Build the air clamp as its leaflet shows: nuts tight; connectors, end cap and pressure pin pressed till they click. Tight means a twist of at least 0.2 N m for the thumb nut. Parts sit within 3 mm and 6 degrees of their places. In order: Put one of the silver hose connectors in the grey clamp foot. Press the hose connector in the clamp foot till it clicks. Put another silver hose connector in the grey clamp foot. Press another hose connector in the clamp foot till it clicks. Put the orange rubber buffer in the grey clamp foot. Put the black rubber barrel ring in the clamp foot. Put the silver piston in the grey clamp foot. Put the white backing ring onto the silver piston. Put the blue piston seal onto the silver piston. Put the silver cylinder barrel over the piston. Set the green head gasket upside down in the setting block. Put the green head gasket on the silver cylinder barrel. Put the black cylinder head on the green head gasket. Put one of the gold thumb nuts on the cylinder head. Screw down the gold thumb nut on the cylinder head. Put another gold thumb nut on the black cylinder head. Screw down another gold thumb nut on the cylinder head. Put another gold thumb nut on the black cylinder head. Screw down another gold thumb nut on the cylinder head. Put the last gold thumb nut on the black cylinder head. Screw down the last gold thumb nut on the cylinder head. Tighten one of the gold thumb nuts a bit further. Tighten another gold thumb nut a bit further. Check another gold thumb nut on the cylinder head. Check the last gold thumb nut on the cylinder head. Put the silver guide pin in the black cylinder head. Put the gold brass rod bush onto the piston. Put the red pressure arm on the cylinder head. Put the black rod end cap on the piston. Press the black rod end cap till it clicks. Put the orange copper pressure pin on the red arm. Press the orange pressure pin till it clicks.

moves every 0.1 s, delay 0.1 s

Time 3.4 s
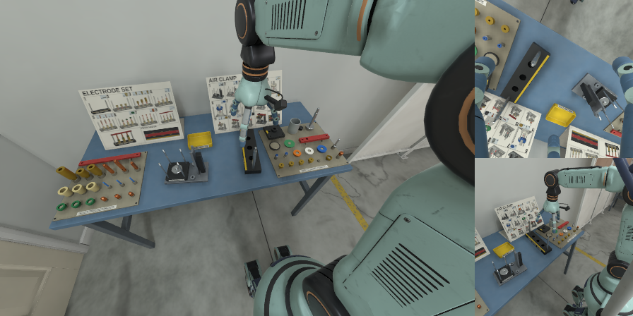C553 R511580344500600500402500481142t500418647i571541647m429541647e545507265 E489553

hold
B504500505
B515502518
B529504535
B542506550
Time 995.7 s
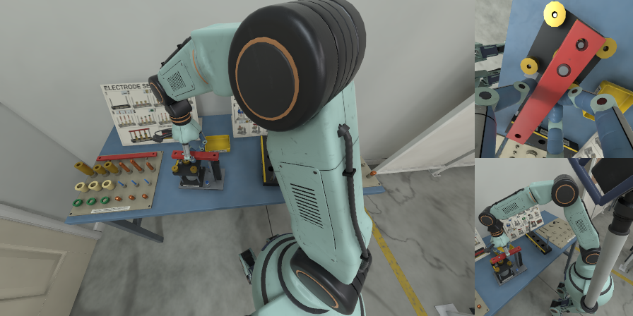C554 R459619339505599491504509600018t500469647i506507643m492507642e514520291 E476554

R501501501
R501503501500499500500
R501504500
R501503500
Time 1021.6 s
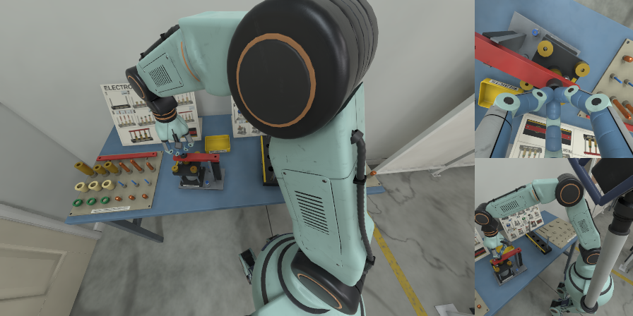C554 R449611337500600498400500504005t500488646i508505645m490505644e514518287 E476554

Ri509505501m492505501
hold
hold
hold
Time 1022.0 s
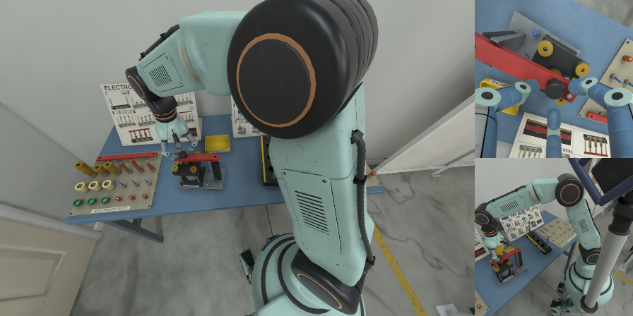C554 R449611337500600498400500504041t500471647i525514646m475514646e514518287 E476554

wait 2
R501502501
R501505501
R500507500
R500507500
R500507500
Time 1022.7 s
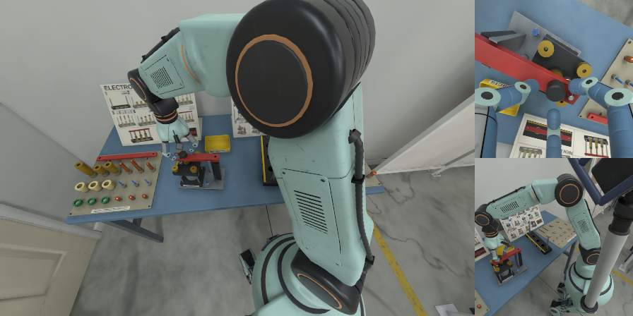C554 R450613337500600498400500504041t500471647i525514646m475514646e513519288 E476554

R499506500
hold
hold
hold
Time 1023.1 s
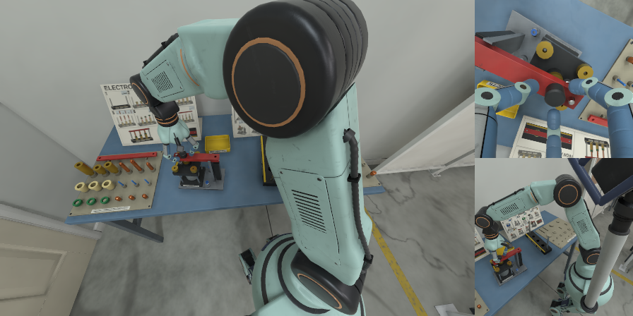C554 R449615337500600498400500504041t500471647i525514646m475514646e512519288 E476554

Rt500505500i496498500m504498500
hold
Rt500505500i496498500m504498500
Rt500505500i496498500m504498500
Rt500505500i496498500m504498500
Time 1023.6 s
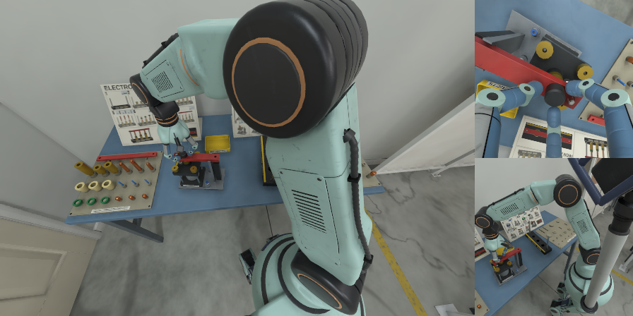C554 R449615337500600498400500504032t500477647i521512646m479512646e513519288 E476554

Rt500505500i496497500m504498500
Rt500505500i496497500m504497500
Rt500505500i496497500m504497500
Rt500502499i497499499m502499499
